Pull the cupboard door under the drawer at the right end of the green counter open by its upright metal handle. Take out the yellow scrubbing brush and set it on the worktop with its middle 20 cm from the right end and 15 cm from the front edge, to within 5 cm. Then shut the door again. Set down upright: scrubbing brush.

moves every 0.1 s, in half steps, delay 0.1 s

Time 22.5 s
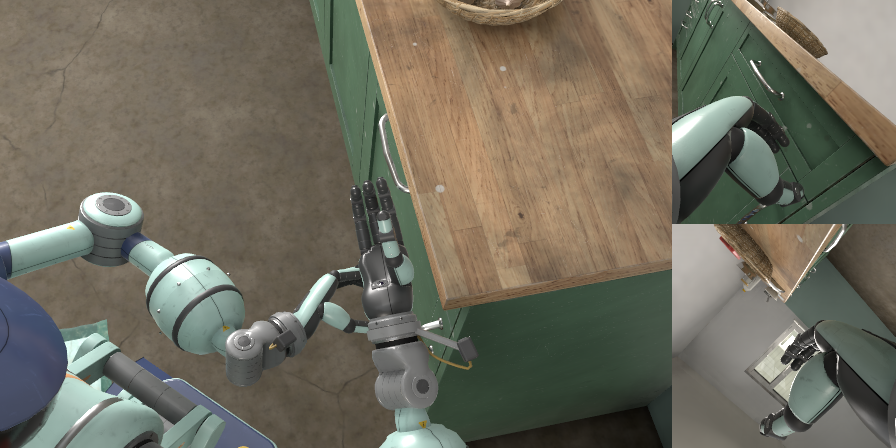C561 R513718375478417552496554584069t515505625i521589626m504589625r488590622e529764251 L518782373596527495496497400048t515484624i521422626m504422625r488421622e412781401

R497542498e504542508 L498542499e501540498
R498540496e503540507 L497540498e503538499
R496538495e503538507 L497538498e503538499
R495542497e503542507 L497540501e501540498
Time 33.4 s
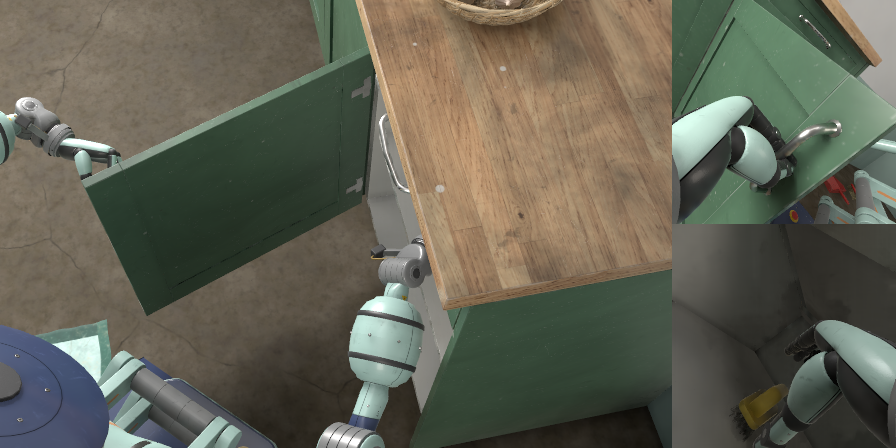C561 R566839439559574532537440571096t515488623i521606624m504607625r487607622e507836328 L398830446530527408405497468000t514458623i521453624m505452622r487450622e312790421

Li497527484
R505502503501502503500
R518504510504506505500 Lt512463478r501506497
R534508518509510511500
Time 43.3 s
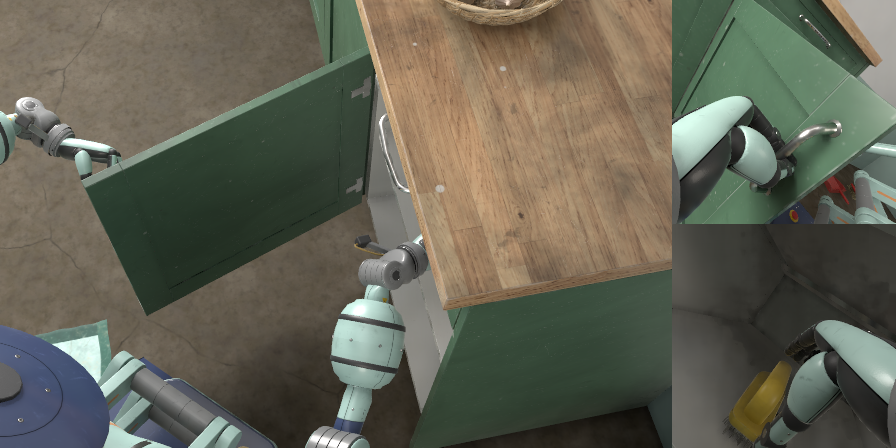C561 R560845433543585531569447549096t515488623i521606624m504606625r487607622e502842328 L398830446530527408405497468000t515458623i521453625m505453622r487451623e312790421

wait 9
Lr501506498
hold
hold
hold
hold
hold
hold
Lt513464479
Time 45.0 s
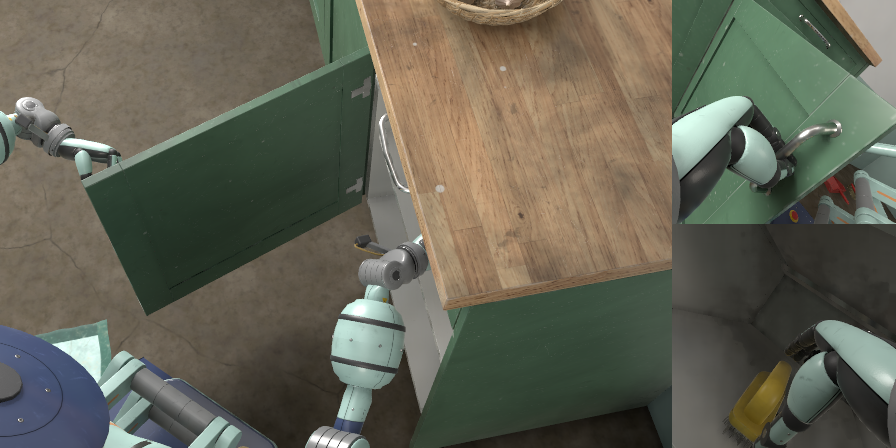C561 R560845433543585531569447549096t515488623i521606624m504606625r487607622e502842328 L399830446530527408405497468000t515458623i521453625m505453622r486451623e312790421

Lr502506497
hold
hold
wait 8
R498498496497498493500t500507501i500494501m500497500r500498500
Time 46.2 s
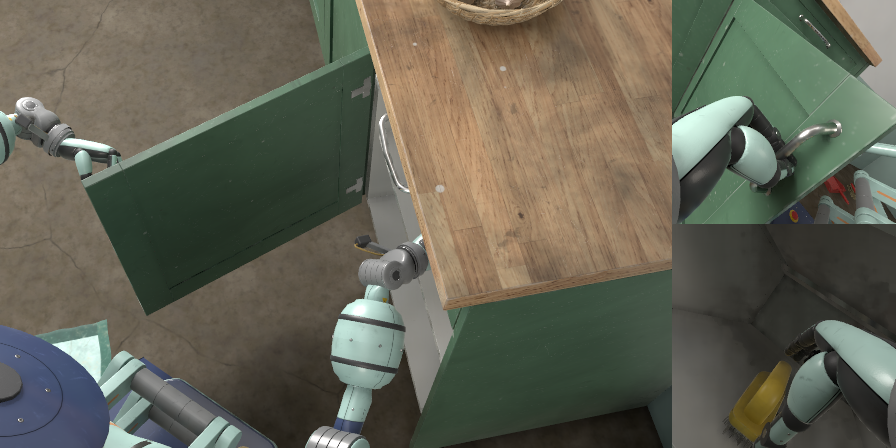C561 R560845433543585531569447549096t515488623i521606624m504606625r487607622e502842328 L399830446530527408405497468000t515458623i521453625m505453622r487451623e312790421

R496496495494496484500t500511501i500490501m500494500r500494500
R494494491486492471500t500509501i500488501m500491500r500491500
R494492488480488459500t500507500i500494500m500490500r500490500
R497494491476486454500t500506500i500495500m500494500r500490500
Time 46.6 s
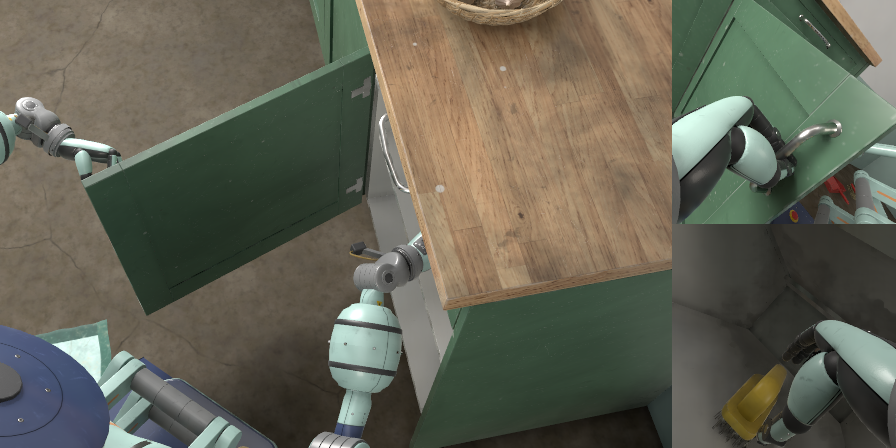C561 R559844431558577526554440559082t515499624i521593625m505597625r488598622e503843325 L399830446530527408405497468000t515458623i521453625m505453622r487451623e312790421

R497498493473486455500i500497500m499495500r500496500
R502502497472484456500t500504500m499499500r500496500
R507506500471482458500t500501500m500496500
R513510509467480460500e528474498 Lr502507496
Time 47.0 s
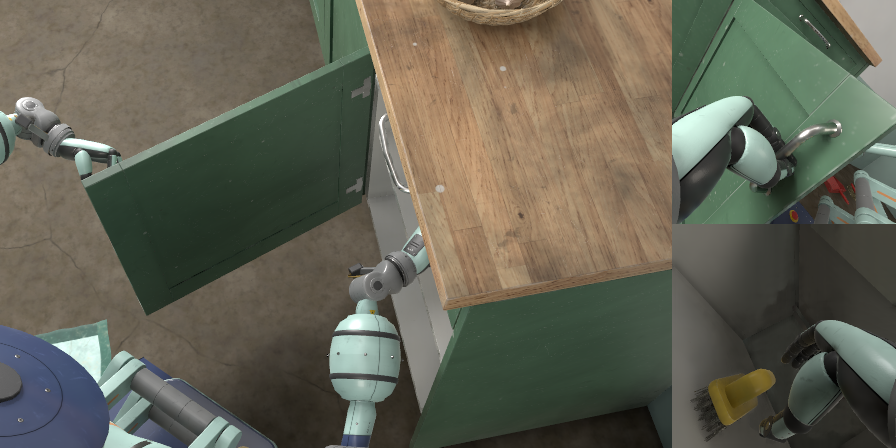C561 R559843431577561520529440575073t515504624i521591625m504593625r488592622e506842321 L399830446530527408405497468000t515458623i521453625m505453622r487451623e312790421

R516512516466478465500
R519516515467476470500
R517522517467476475500
R519522515470480480500
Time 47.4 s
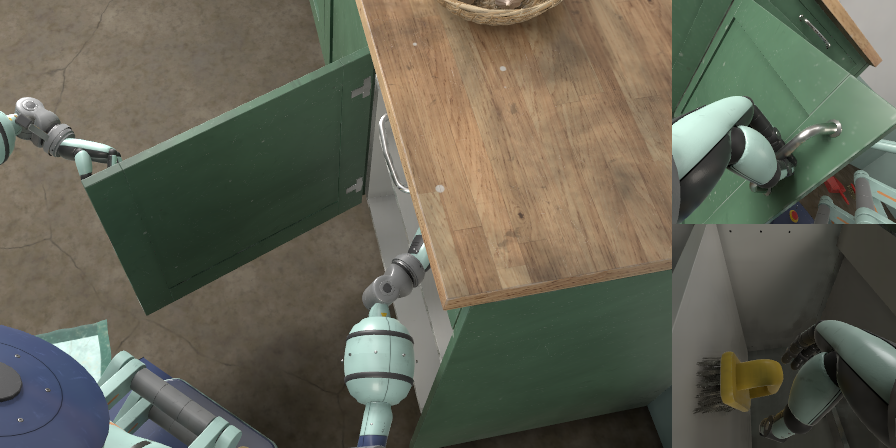C561 R563847436588543520498461592072t515504624i521591625m504590625r488591622e514835320 L399830446530527408405497468000t515458623i521453625m505453622r487451622e312790421

R513518514479482485500 L500502500
R509510508487488491500
R505504503492494497500t500503500i500498500m500498500r500499500
R500500500496496499500t500507500i500494500m500495500r500495500
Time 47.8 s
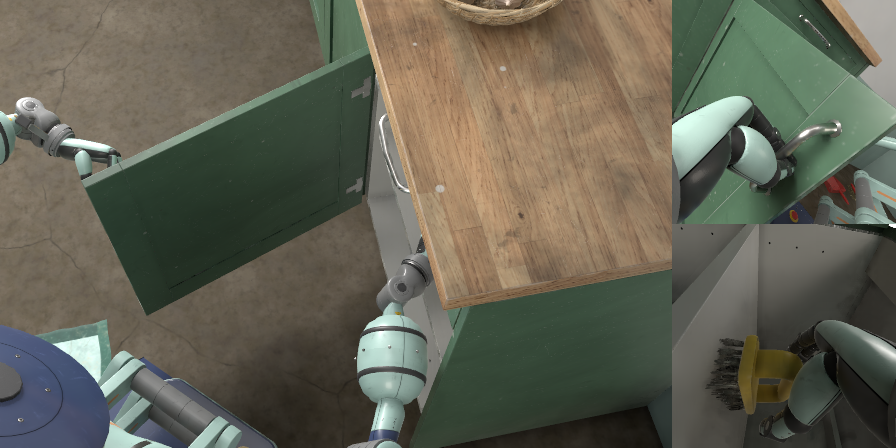C561 R565850438589539523487472595072t515504624i521591625m504590625r488591622e516832321 L399830446530527408405497468000t515458623i521453625m505453622r487451622e312790421

R498500499t500510500i500491500m500492500r500492500
Rt500511500i500490500m500490500r500490500
Rt500511500i500489500m500489500r500489500
Rt500510500i500489500m500489500r500489500
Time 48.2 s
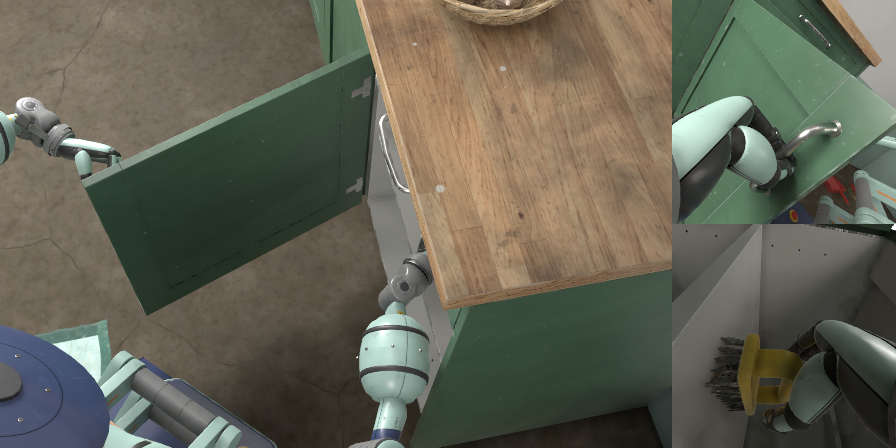C561 R565850438589539524486474595048t515516624i521579625m504579625r488580622e517831321 L398830446530527408405497468000t515458623i521453625m505453622r487451622e312790421

Rt500509500i500489500m500489500r500489500
Rt500509500i500489500m500501500r500489500
Rt500509500i500489500r500489500
Rt500509500
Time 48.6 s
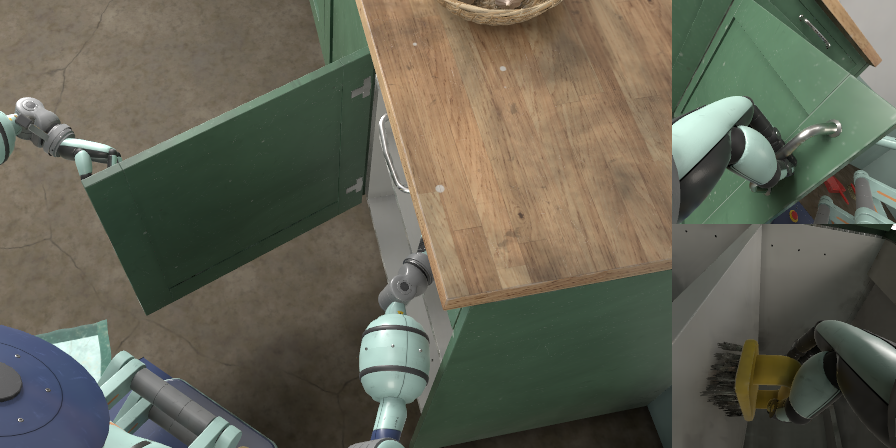C561 R565850438589539524486474595028t515527624i521565625m504575625r488566622e517831321 L399830446530527408405497468000t515458623i521453625m505453622r487451622e312790421

Rt500508500i500495500r500494500
Rt500502500i500496500r500496500
Rt500503500
Rt500508497i500494498m500496499r500502500
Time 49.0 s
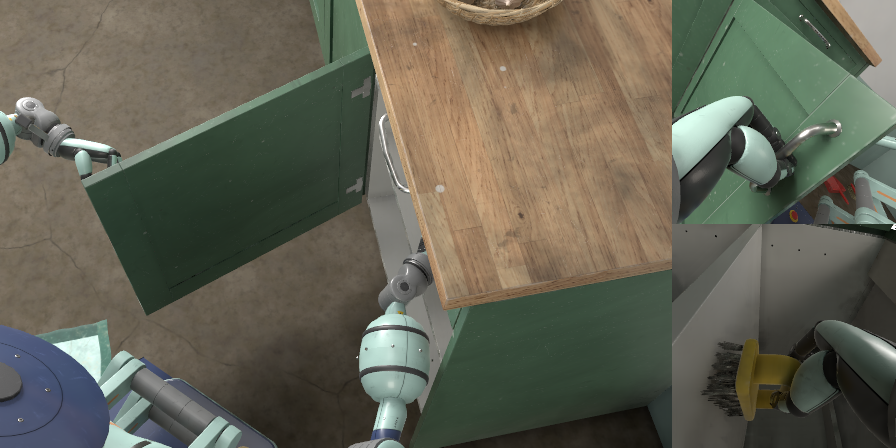C561 R565850438589539524486474595020t515533624i521559626m504577625r488559622e517831321 L399830446530527408405497468000t515458623i521453625m505453622r487451622e312790421

Rt502523491i499487495m500491498
Rt503525489i499486494m500491498
Rt501511495i500494497m500496499
R498492499t501511495i500492497m500497499
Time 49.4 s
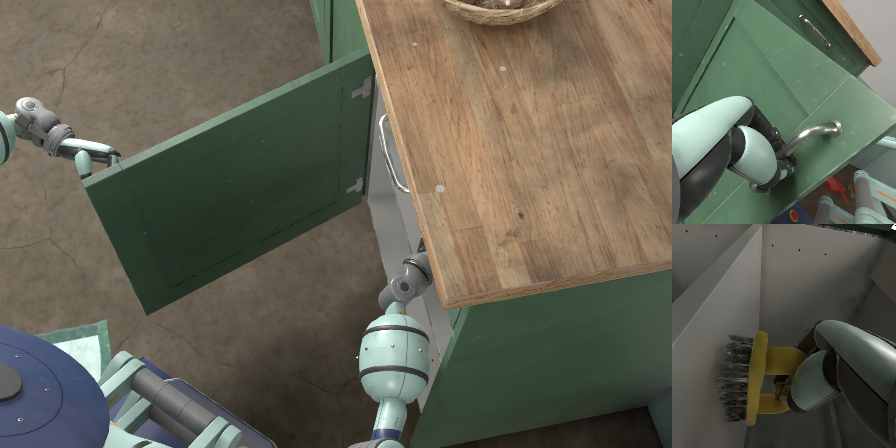C561 R566850438589539524486474595002t516545620i520554624m504570624r488562622e517831321 L399830446530527408405497468000t515458623i521453625m505453622r487451622e312790421

R496484499t501506498i500494498m500499500
R486474500t501508498i499493498m500498500r500498500
R476468500t501508497i499492497
R476472500t501510496i500491497m500497500
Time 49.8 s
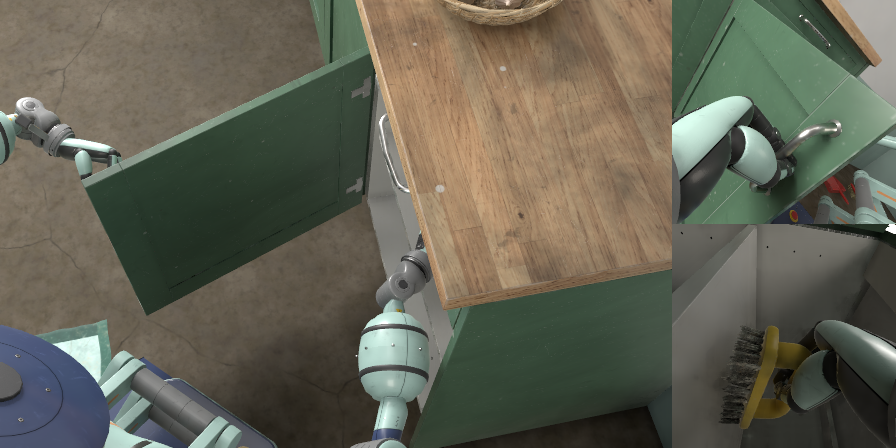C561 R563845438589539524486474595002t516545621i520554624m504569624r488561622e518830321 L399830446530527408405497468000t515458623i521453625m505453622r487451622e312790421

R481482499t502513494i500489496m500497499
R488492499t502515493i500488495m500497499
R496496499t502516493m500497499
Rt502518492i498486494m500495499r500498500
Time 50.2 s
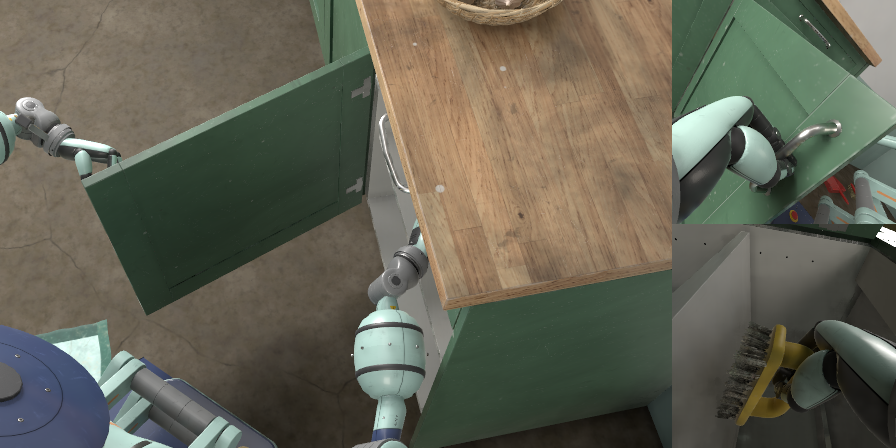C561 R561843439589539524486474595000t516546621i522553624m504568624r488560622e518830321 L399830446530527408405497468000t515458623i521453624m505453622r487451622e312790421

Rt502518491i498485494
Rt502516492i498486494r500498500
Rt503513494i500486494r500498500
Rt502509496i499488495m500499500
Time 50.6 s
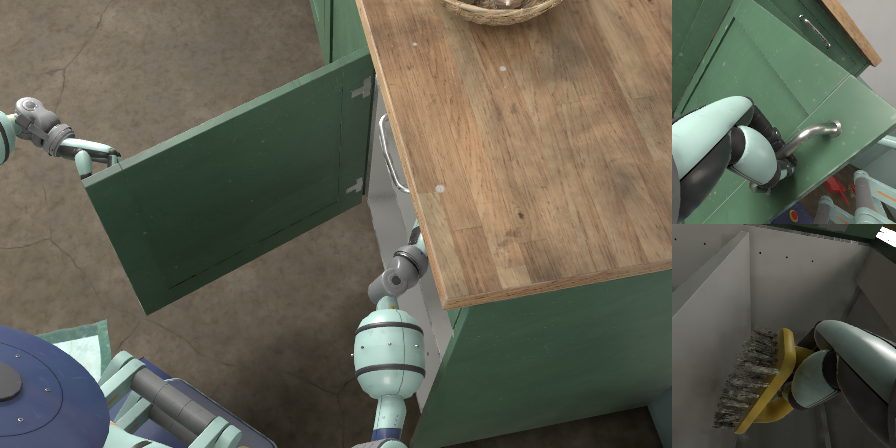C561 R561843439589539524486474595000t515548621i520554625m504564623r487558622e518830321 L399830446530527408405497468000t515458623i521453624m505453622r487451622e312790421

Rt502506498i500490497m500501501
R497496498t501504499i499491497r500499499
Rt501500500i500497498m500502501r500501499
R498498499t501499500i500499498
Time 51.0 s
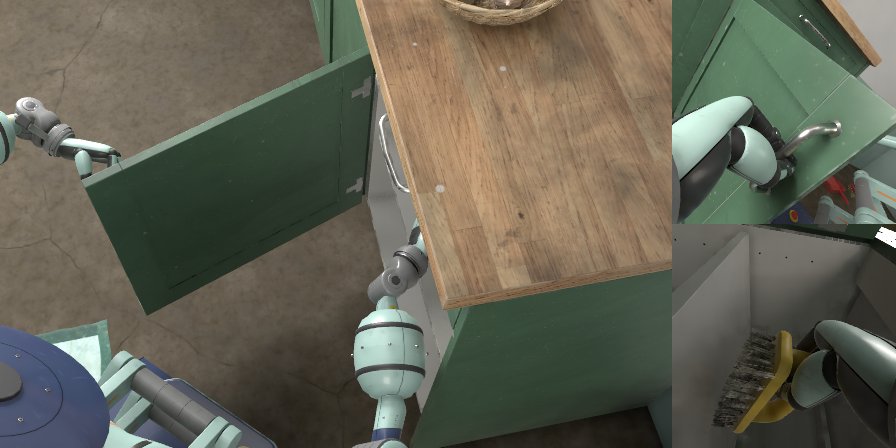C561 R561843439589539524486474595000t515545622i521553625m504565624r487557622e518830320 L399830446530527408405497468000t515458623i521453624m505453622r487451622e312790421

Rt501497500i500501499m500502500
Rt500491503i500504501m500492501
Rt499492502m500492501
Rt498493502
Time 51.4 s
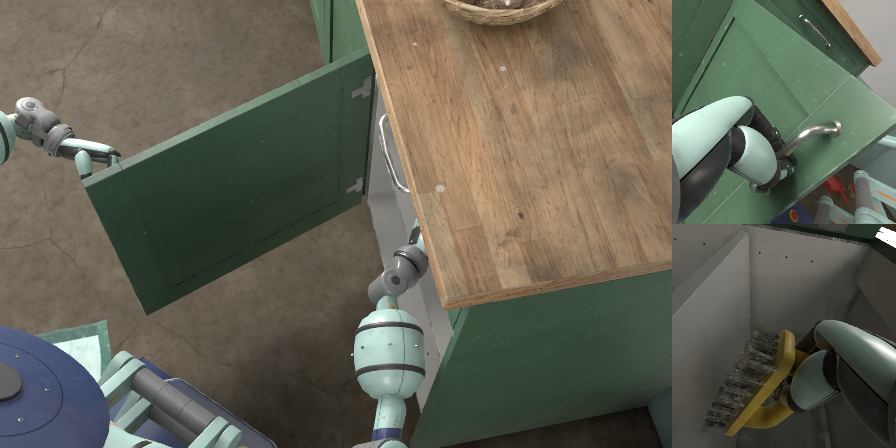C561 R561843439589539524486474595007t516537624i521557625m504561626r487558621e518830321 L399830446530527408405497468000t515458623i521453624m505453622r487451622e312790421

Rt498496501
hold
hold
hold
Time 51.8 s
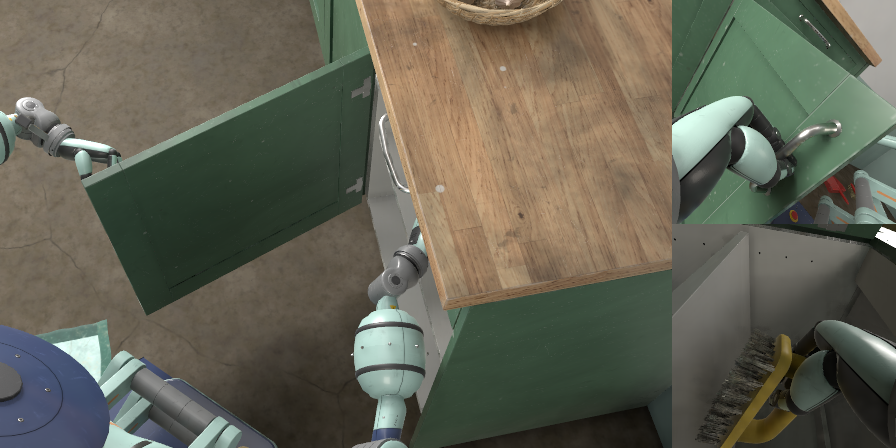C561 R561843439589539524486474595010t515533625i521558626m504558626r487558621e518830321 L399830446530527408405497468000t515458623i521453624m505453621r487451622e312790421

Rt499501499
R496498499t498502499
R487494501501502498500
R471484504501504498500t498502499
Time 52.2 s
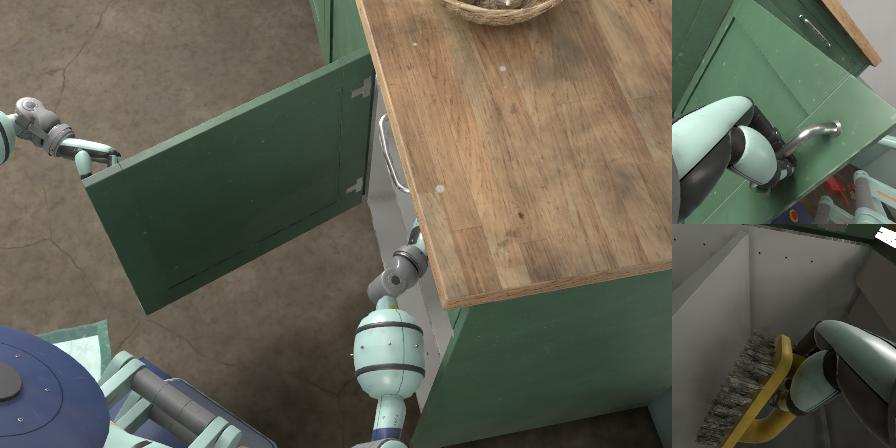C561 R560843439589539524486473595010t515534625i521558626m504558626r487558621e518830321 L399830446530527408405497468000t515458623i521453624m505453621r487451622e312790421

R444466507500508500500t499502499
R421450509500510500500t499502499e479498534
R404440509500512500500e473496542
R401436507500512500500e469496549
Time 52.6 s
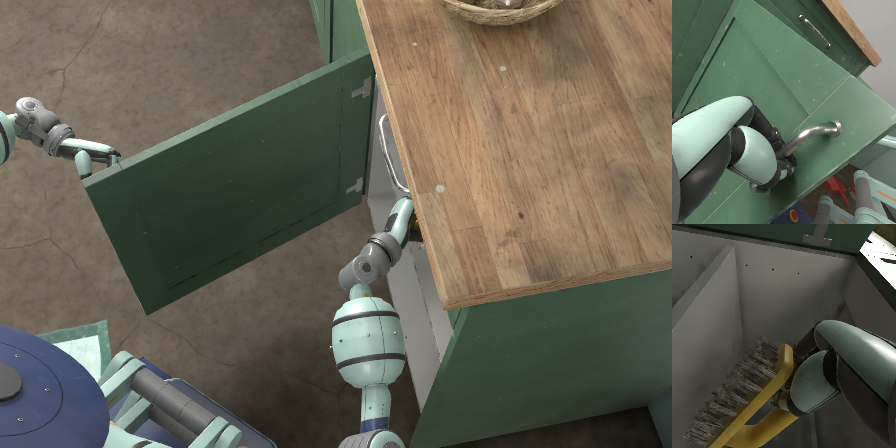C561 R547835440590539519492473596008t515535624i521558626m504558626r487558621e515831324 L398830446530527408405497468000t515458623i521453624m505453621r487451622e312790421

R399432506499512502500
R402430505499510502500
R405428505500510500500t498501501
R405424500499510502500
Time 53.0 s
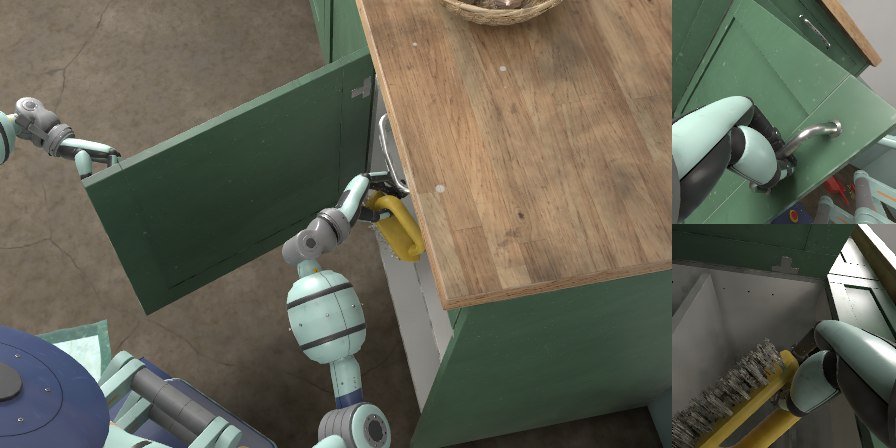C561 R526820442591540512500473596008t515536624i521558626m504558626r487558621e508829335 L399830446530527408405497468000t515458623i521453624m505453621r487451622e312790421

R409418495501508503500
R411416492501508503500t498500500
R418412492499508502500e460458555
R424406494500508500500e463448554
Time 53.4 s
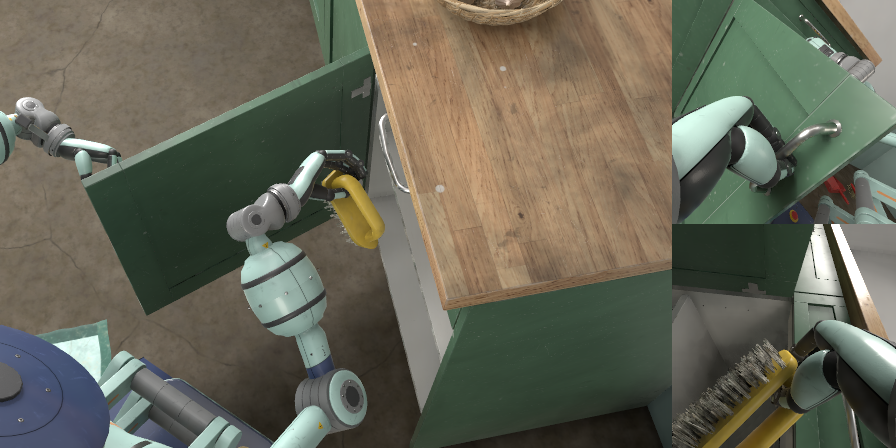C561 R504799441591542505507473596008t515536625i521559626m504558626r487558621e497822350 L398830446530527408405497468000t515458623i521453624m505453621r487451622e312790421

R431400494e472434551
R439398494500504500500i500499499e494406544 Lr502506497
R454390493501506498500e507386536
R471384492502506497500t499500499e513378523
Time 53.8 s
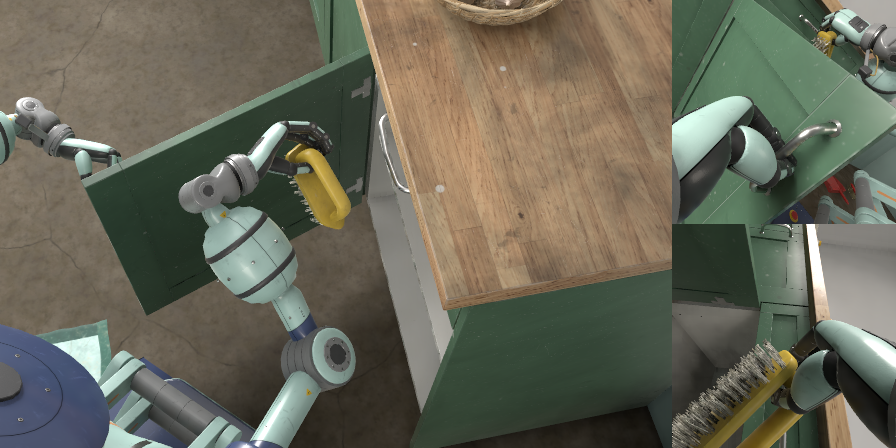C561 R492780440591542502510472596007t515536625i521558625m504558626r487558621e493808358 L398830446530527408405497468000t515458623i521453624m505453621r487451622e312790421

R486382493502504497500e514378512 Lr501506497
R497382493501504498500e507390505 Le516504509
R510386492499506497500i500501501e501402498
R520392489501506496500e504412491
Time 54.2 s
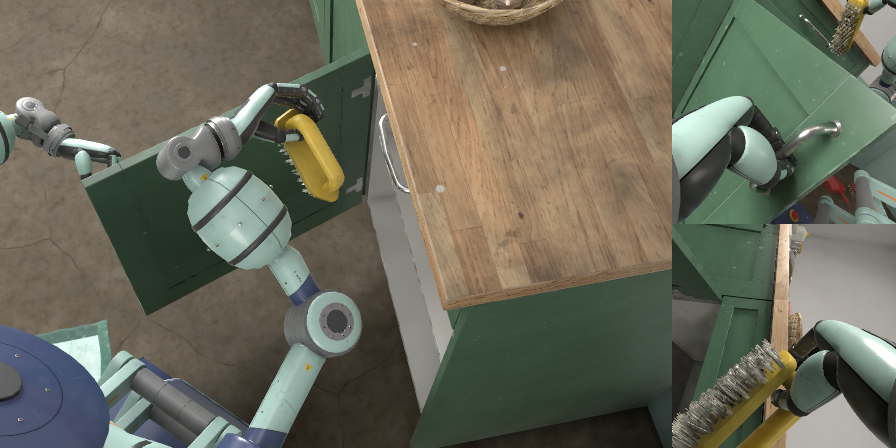C561 R490754438592540499513471595007t515535624i521557625m504558626r487558621e495781362 L398830446530527408405497468000t515458623i521453624m505453621r487451622e312790421

R526394484501508496500e501426488
R534396479499512497500t499500500e496436488
R545402477498514499500
R562410477498516499500
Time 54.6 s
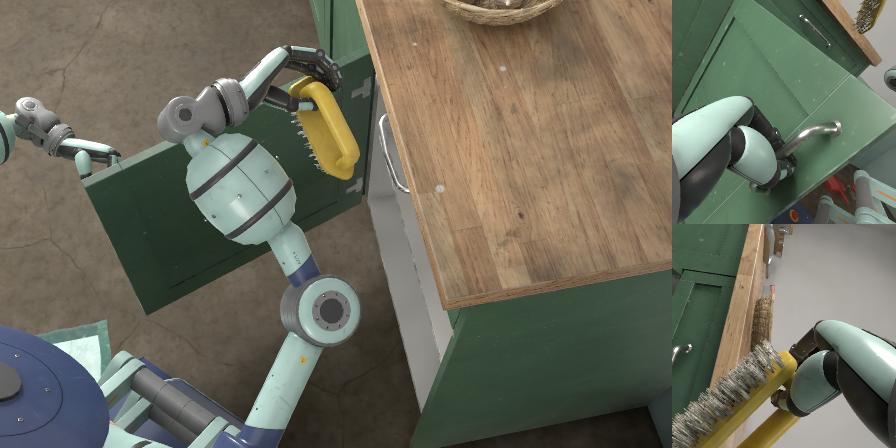C561 R499728434592537490522471593008t515535624i521559626m504558626r487558621e493758359 L398830446530527408405497468000t515458623i521453624m505453621r487451622e312790421

R579424477497516501500i499500500
R594438477499518502500
R602458478499518502500
R605474478500518500500
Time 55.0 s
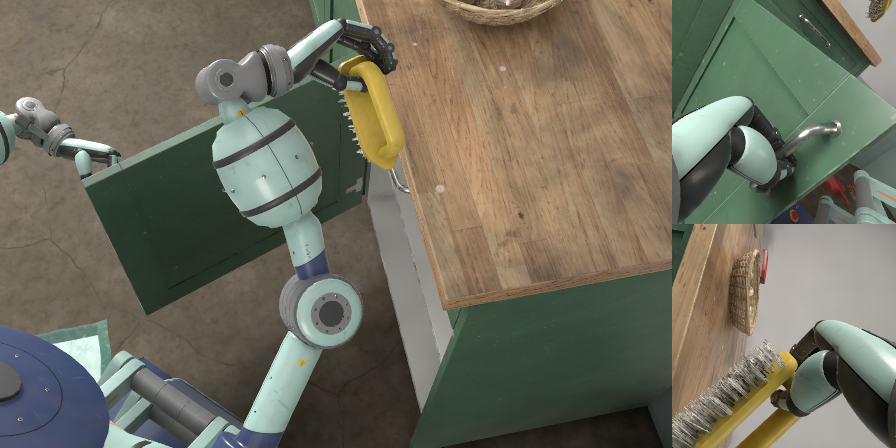C561 R517715429590539478534472590009t515535624i520559626m504558626r487558621e494750356 L398830446530527408405497468000t515458623i521453624m505453621r487451622e312790421

R608486477500518500500
R612492475500516500500i501499500
R611502477500514500500t498501501
R604510479500514500500i501499499
